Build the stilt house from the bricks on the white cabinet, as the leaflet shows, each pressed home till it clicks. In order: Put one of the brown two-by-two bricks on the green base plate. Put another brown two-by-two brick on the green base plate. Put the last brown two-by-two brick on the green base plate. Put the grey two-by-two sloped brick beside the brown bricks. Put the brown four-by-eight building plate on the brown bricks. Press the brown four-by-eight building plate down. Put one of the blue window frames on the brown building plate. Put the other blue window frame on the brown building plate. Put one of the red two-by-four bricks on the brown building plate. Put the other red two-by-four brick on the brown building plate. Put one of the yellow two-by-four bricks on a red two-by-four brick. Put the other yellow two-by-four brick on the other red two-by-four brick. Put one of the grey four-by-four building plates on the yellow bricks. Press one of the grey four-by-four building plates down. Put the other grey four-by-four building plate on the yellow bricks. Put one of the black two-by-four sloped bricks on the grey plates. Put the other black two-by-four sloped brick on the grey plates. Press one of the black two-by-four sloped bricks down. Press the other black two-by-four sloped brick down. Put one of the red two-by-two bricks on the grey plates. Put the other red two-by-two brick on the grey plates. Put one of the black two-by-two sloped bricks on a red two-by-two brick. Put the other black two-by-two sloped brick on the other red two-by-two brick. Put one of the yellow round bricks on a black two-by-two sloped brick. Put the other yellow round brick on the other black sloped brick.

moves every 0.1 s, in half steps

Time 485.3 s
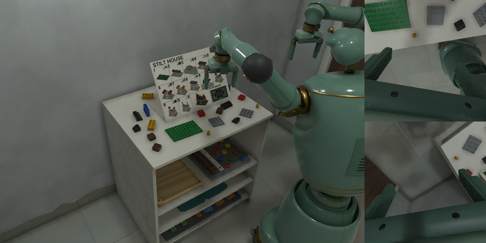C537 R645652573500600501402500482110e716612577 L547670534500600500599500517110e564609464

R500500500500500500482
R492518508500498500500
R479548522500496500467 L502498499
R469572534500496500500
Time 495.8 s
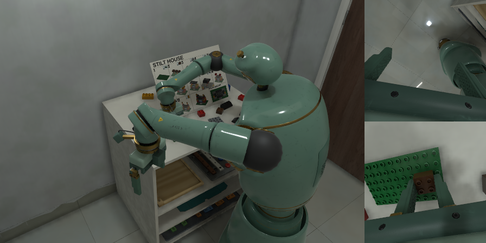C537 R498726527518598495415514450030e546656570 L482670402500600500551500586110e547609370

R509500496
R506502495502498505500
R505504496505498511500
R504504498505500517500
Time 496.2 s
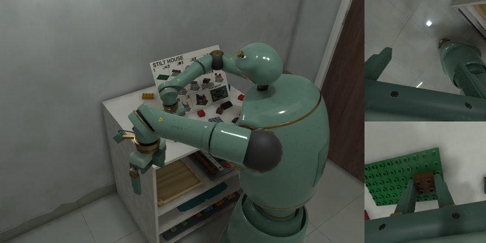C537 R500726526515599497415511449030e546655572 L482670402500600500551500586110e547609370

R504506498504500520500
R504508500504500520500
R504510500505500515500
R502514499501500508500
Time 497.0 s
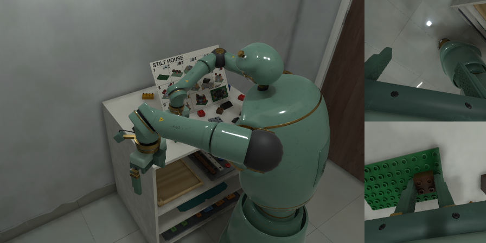C537 R500727526499600501414500450030e549655576 L482670402500600500551500586110e547609370

R503498501e502506504
hold
R502496499
hold
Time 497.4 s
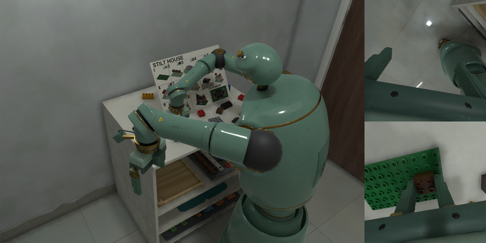C537 R500727526500600501414500450030e549655576 L482670402500600500551500586110e547609370

hold
hold
R500500500500500500514
R500500500500500500510
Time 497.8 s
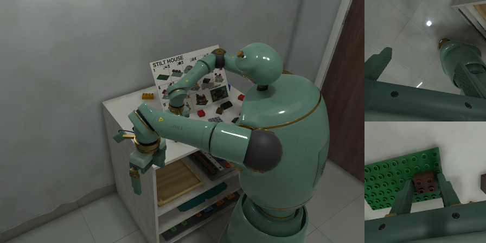C537 R500727526500600501414500450042e549655576 L482670402500600500551500586110e547609370

hold
hold
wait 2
R502498499500500500506
hold
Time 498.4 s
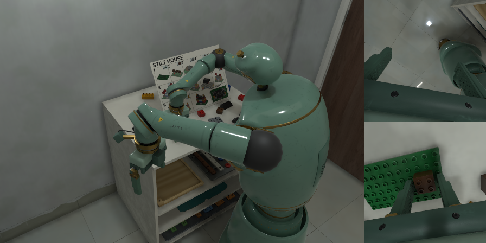C537 R500727526500600501414500449040e549655576 L482670402500600500551500586110e547609370

hold
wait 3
R488470497
R470444491
R440448483500498500500
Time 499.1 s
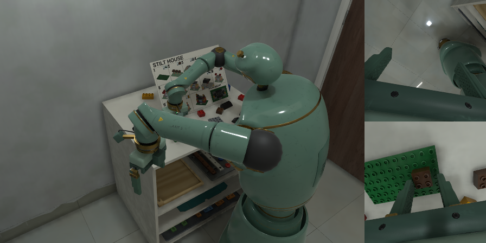C537 R498723526500600501414500450040e548652574 L482670402500600500551500586110e547609370

R414474475500496500509
R397492471500496500500
R402502471501496502500
R424514477
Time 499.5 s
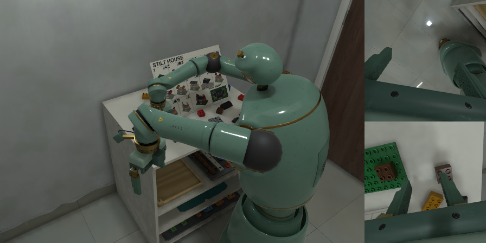C537 R481718521501600501415501448049e539653556 L482670402500600500551500586110e547609370

R447524484499498503500
R473522493
R490510498
hold
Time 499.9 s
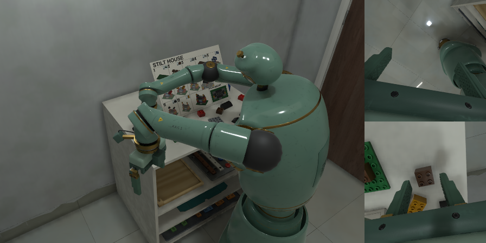C537 R471722518500600500416500447049e536657547 L482670402500600500551500586110e547609370

hold
R501520502
R502538504
R502536504
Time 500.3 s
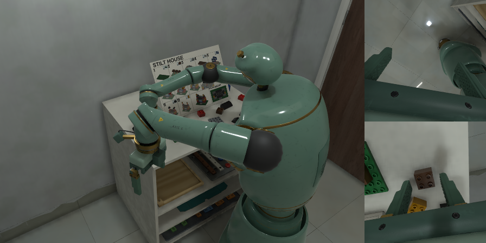C537 R471726518500600500416500446049e536659548 L482670402500600500551500586110e547609370

R501520502
hold
R502502499
hold
